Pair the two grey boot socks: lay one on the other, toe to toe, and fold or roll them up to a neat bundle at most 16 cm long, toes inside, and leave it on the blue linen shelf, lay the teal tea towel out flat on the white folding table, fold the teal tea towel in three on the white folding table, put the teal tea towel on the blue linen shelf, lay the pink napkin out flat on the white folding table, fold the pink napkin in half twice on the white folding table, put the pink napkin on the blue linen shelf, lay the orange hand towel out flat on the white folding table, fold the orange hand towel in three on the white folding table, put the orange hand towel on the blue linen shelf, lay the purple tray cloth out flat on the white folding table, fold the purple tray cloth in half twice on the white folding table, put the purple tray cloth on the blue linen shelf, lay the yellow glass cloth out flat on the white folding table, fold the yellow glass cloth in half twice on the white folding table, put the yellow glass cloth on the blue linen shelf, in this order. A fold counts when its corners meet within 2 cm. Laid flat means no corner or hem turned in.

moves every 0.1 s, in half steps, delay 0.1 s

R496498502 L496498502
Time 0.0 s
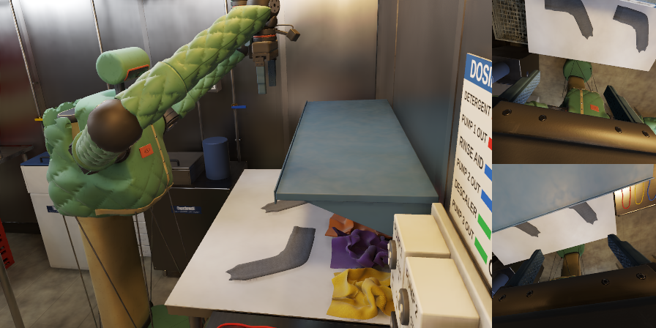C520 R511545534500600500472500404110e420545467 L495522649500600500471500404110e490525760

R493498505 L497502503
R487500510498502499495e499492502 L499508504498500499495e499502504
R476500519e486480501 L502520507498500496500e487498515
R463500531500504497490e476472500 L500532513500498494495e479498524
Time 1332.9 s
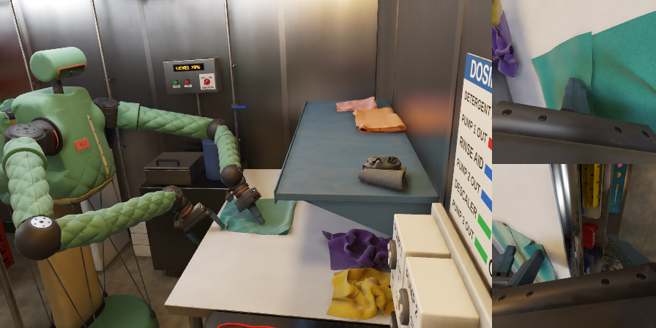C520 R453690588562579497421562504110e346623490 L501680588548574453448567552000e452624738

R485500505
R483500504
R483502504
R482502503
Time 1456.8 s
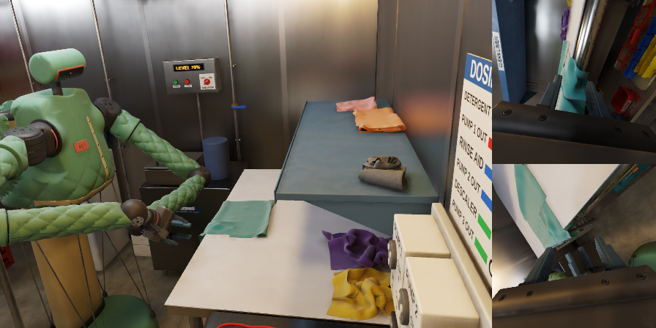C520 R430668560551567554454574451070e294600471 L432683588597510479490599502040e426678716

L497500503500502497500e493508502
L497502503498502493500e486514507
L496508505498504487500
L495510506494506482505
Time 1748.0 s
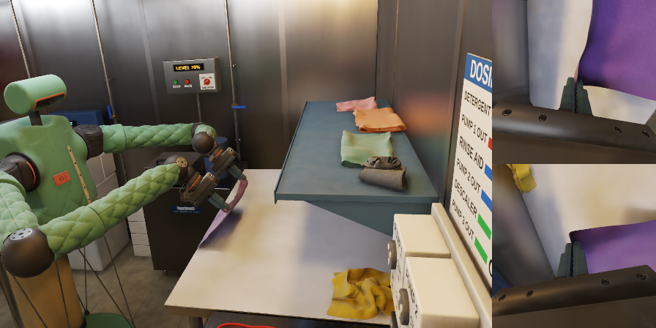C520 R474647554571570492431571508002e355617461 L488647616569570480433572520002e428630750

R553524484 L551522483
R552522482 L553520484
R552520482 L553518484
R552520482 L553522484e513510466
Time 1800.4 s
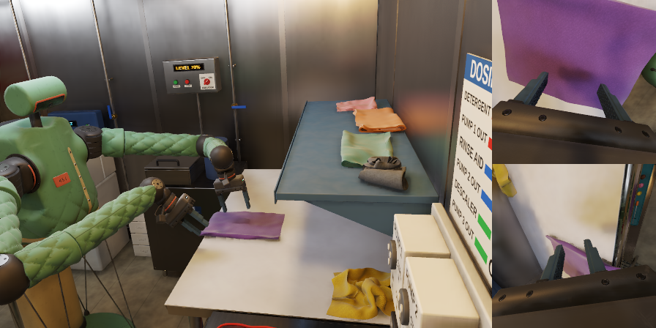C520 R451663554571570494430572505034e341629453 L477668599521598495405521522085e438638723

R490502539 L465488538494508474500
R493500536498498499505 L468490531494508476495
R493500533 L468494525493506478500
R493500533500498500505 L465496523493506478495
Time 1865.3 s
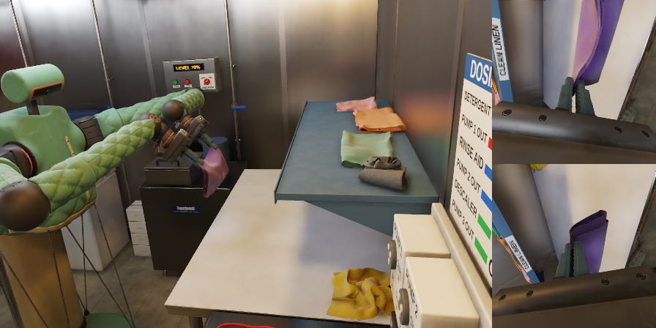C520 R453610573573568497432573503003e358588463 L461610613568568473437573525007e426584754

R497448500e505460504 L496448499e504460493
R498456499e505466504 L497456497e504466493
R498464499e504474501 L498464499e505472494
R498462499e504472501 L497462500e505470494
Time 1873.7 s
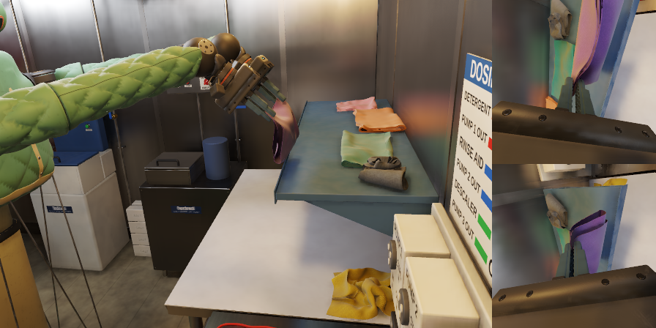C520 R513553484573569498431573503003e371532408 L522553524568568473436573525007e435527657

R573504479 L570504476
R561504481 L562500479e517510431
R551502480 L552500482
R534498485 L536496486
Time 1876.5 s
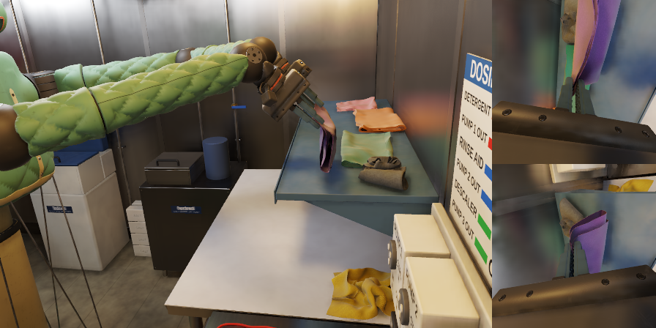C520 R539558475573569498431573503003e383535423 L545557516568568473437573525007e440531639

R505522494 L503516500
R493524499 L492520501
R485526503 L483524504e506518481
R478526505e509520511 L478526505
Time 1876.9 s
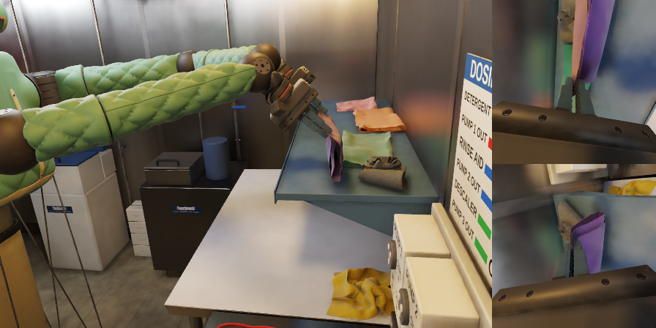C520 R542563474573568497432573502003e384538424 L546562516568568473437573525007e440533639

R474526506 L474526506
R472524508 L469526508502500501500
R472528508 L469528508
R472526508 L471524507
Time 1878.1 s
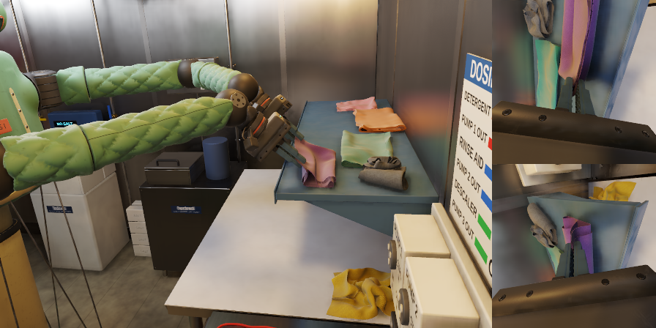C520 R527582479574567497433574502003e377547414 L530581520569567473438574525007e438542651

R482528503 L483528504
R485522503 L486520504e503514487
R489512504 L490514502
R493506502 L493508502
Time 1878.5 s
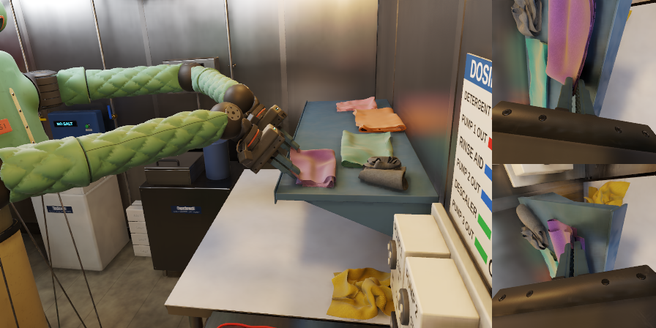C520 R523589480574567498433574503003e375551412 L527588521569567473438574525007e438545653

R494502500
hold
hold
R493496502 L496498499
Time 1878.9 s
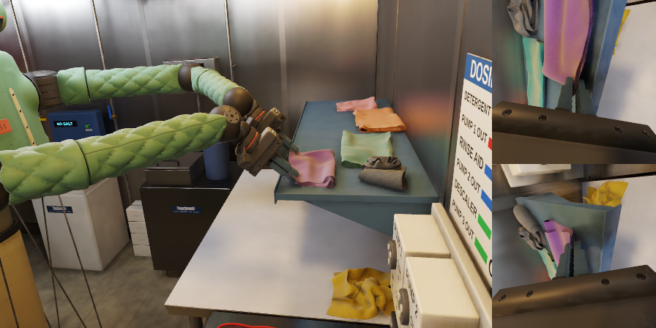C520 R523591480574567498433574503003e374552411 L527589521569567473438574525007e437545653

R487496502
R486494501
R487494502
L497498500
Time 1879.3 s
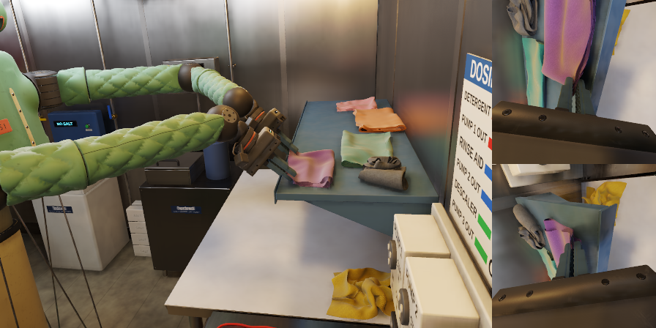C520 R521590480574567498433574503003e374552411 L527589521569567473438574525007e438545653

R494500500 L497502500
R497504500 L497504500
R500504500500500500515 L497504500500500500505
R500498500500500500506 L500498500
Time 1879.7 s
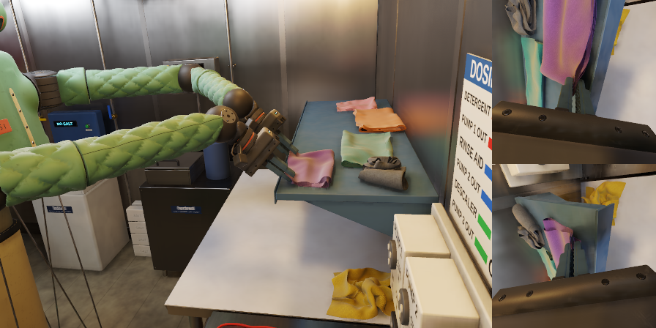C520 R521591481574567498433574503003e374552411 L527590521569567473438574525007e437546653

R502494501500500500516 L501494498500500500515
R504488501 L504488495
R506484500500500500512 L507486495500500500508
R506486500 L505486497
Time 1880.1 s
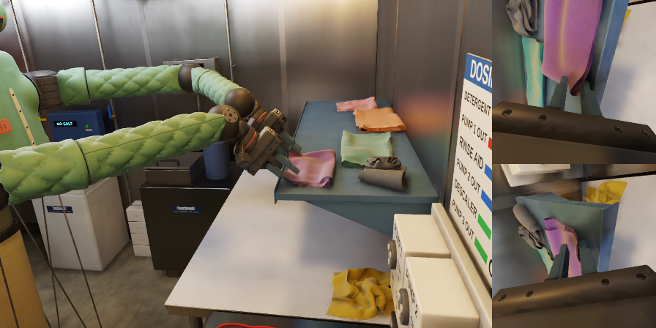C520 R522590481574567498433574503018e374552411 L528590521569567473438574525030e438546652

R502488501 L501490498
R489492501 L489492504
R472494502 L475494510
R456494502 L461494514
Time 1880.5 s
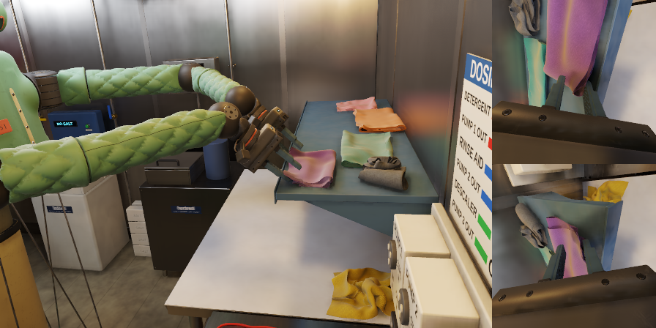C520 R522589481574567498433574503030e374551411 L528588521569567473438574525030e438545652

R446492501e486502486 L453496515
R450494500 L454496514
R463494500500500500503 L463494513500500500503
R477494499 L477492509
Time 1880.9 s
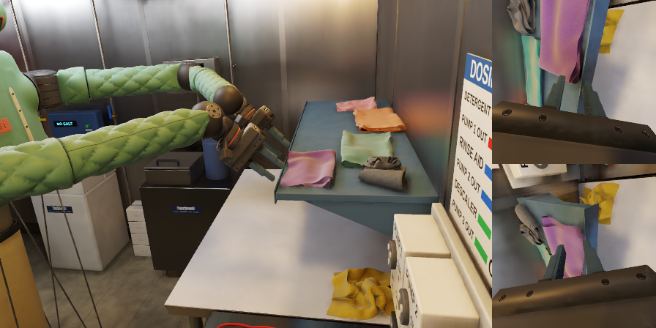C520 R512588481575567498433575503030e369550406 L519588525569567473438574525030e436545658

R487488500500500500510 L489488504502500501510
R494480498 L493480502
R494472498500500500507 L493472502500500500507e505488488
R492468501 L493466502
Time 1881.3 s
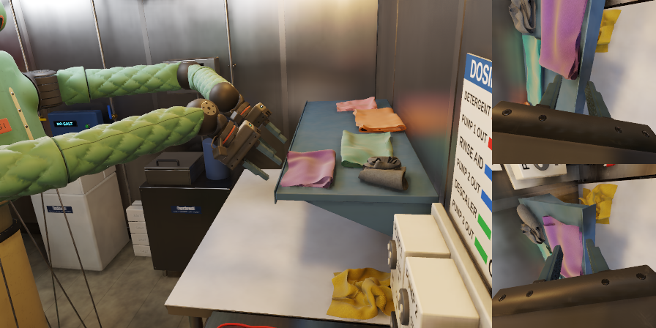C520 R510585481575567497434575503047e368550404 L517585526569567473437574525047e435544660

R489468504500500500503 L493464502500500500503
R490472502 L492472501
R493480499 L493480499
R496490499
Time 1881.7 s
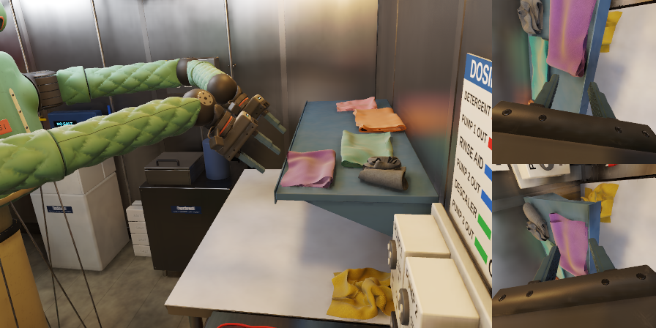C520 R508579481575567497434575503050e367547404 L516579526569567473438574525050e435541661

hold
hold
L497496500
hold
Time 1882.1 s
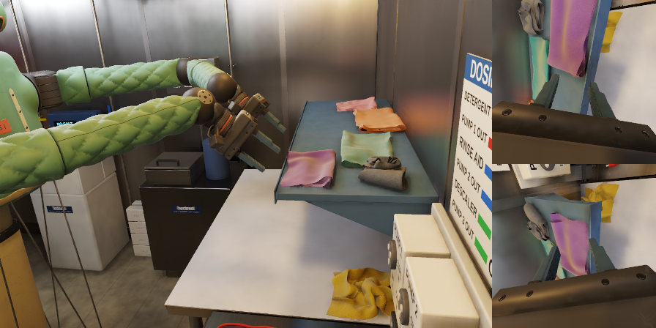C520 R508579481575567497433575503050e367547404 L516579526569567473437574525050e435540661

hold
R496494502 L494494500
R496494502
L496496502
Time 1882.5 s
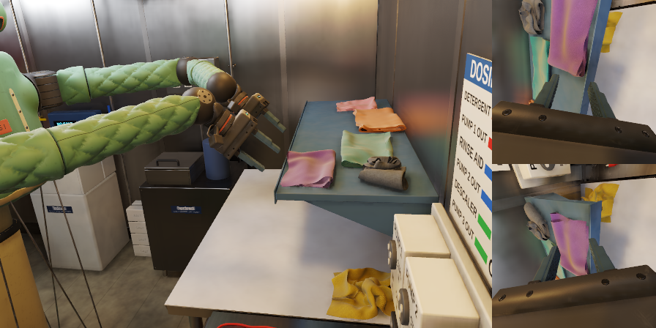C520 R508579481575567497433575503050e367547404 L515579526569567473437574525050e435540661

hold
hold
hold
R482492500500500503496 L483492499500500500495
R464484499500502503487e497494497 L466486500502502501486
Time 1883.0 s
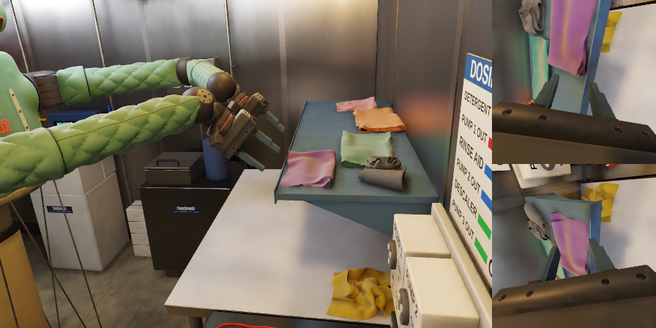C520 R508579481575567497433575503050e367547404 L515579526569567473437574525050e435540661

R444476497500502503500 L442480503500502503500
R428472499499502504483 L424478503500500503483
R422478499499502504500 L418482501500500503500
R422482502500502503492 L423482498500500503492
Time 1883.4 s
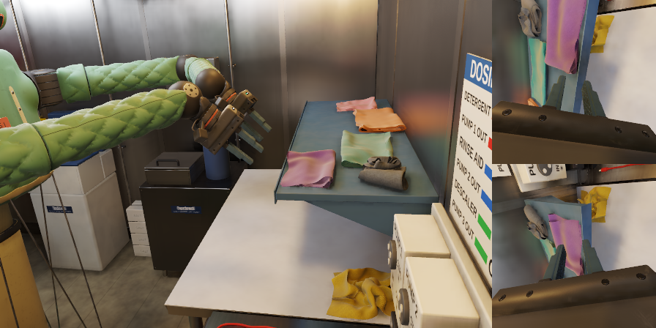C520 R498575481573568496432573503029e362544399 L505576527568568473437573525029e434538664

R420492498500502503500e471498475 L426492492
R419496494500500503493 L425496483502502501493e506500484
R414494490 L422496481
R407488489500500500494 L416492484500502500494
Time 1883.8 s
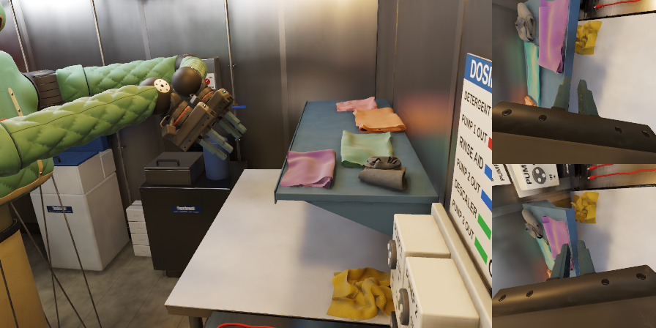C520 R480573481572570496430572504014e353542392 L488574525567569473436572526014e433537665

R404494486 L414498484e507502480
R407496486500500500494 L416494484500500500493
R418496485 L428492483
R431496486 L439494485500502500500
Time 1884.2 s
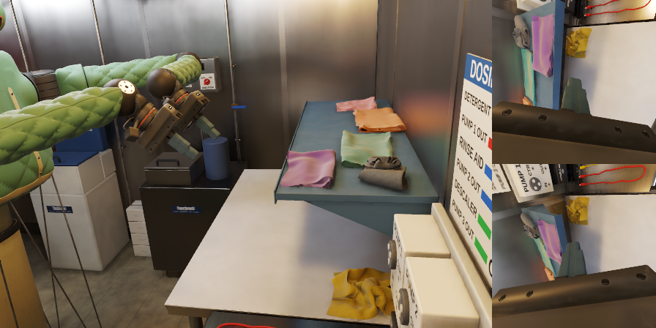C520 R461572477572569496431572504000e340542383 L471573521567569472436572526000e434536663

R451498493 L459496489
R466500500e485498493 L474496496e505508488
R482498503 L487496502e502498491
hold
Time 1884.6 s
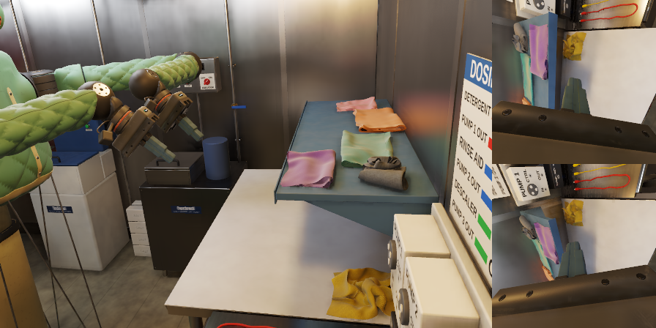C520 R449572475572569496431572504000e332542379 L461572518567569472437572527000e435536660

L497496503
hold
hold
hold
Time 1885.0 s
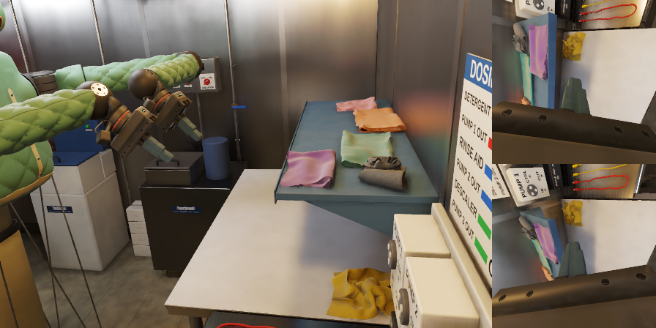C520 R448572475572570496431572504000e331541378 L461572518566569471436572527000e435535660

R499498504 L497498503
R500498506 L499500504
hold
hold
hold
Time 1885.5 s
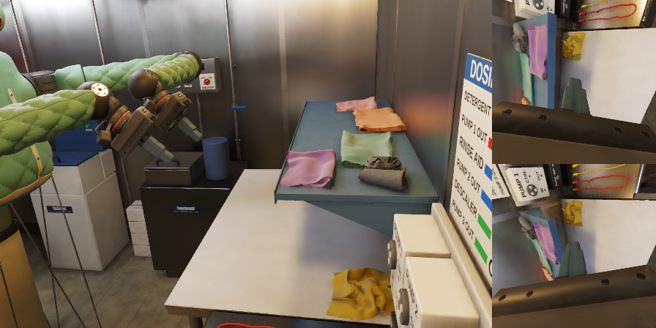C520 R449572475572570496431572504000e332542379 L461573518566569471436572527000e435535660

L497496503
B497503500
B488511500
B477522499
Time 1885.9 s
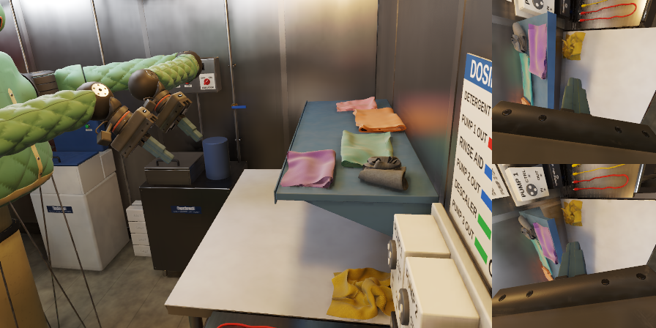C520 R448572476572570496430572504000e331542379 L460573519566569472436572527000e435535661

B469529499
B467530499
B470527500
B480518500
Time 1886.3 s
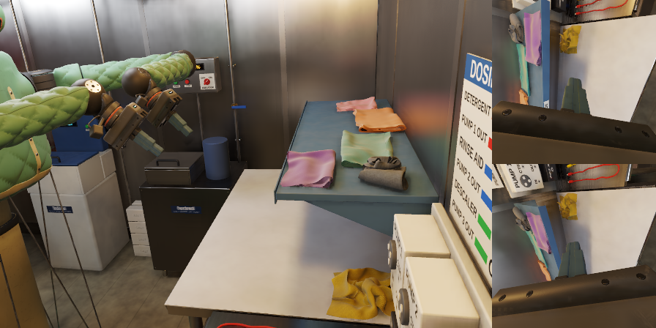C520 R438571493572569495431572504000e324541393 L450572536567569471437573527000e426535676

hold
hold
hold
hold
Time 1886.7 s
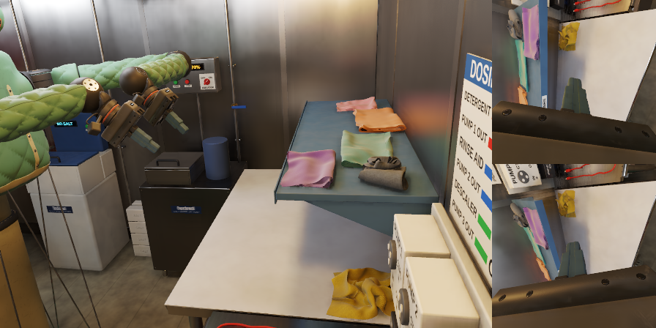C520 R437572494571570495430572505000e318542399 L449573538566569471436572527000e424535678

R486486520
hold
hold
hold
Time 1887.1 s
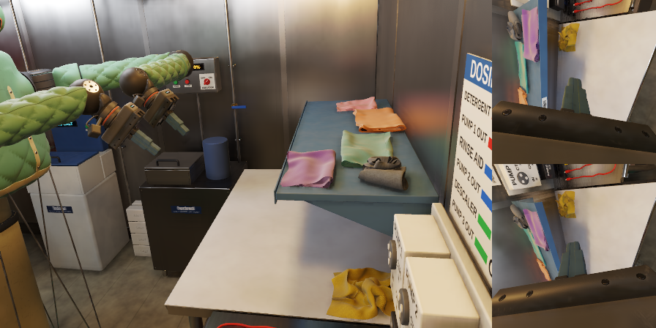C520 R436572495572569495431572504000e320541399 L448572538566569471437572527000e423535680

hold
hold
R502502494 L502502494
R496502502 L496502502
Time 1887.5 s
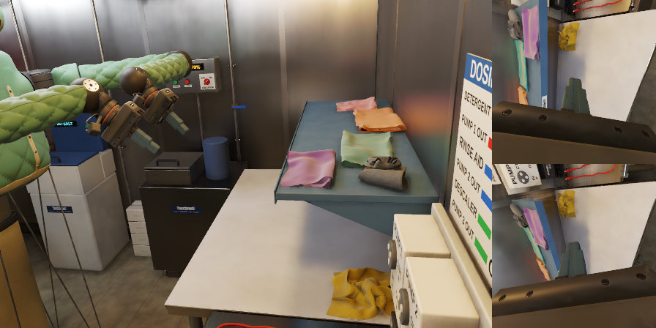C520 R437572495572570495430572504000e319542399 L449573538566569471436572527000e424535679

R494508508e507518504 L494508508e498520499
R494518510e510530503 L492518509e501532498
R495526509e509542505 L496528507e502542494
R499532504e507544504 L500534503e501544493
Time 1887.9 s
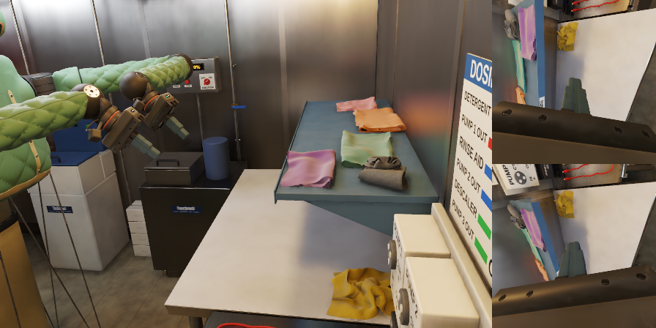C520 R436576495572570495431572504000e319545399 L448576539566569471437572527000e423538680

R500548500e507552504 L500548500e501554493
R501554498e507556504 L498552499e502560494
R500554500e507558504 L497554500e501560496
R496548502e507556504 L497550503e501556496
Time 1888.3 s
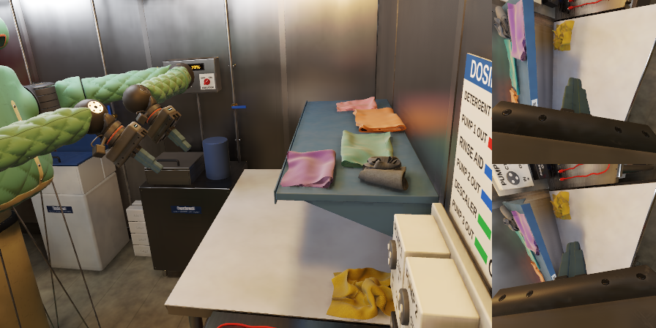C520 R436587495572570495430572504000e319554399 L449587538566569471436572527000e423548680

R496540505e507550504 L496542505e501552496
R496542505e507550504 L496542505e501552496
R496542505e507550504 L497542503e501552496
R497544503e507552504 L499542502e502554494
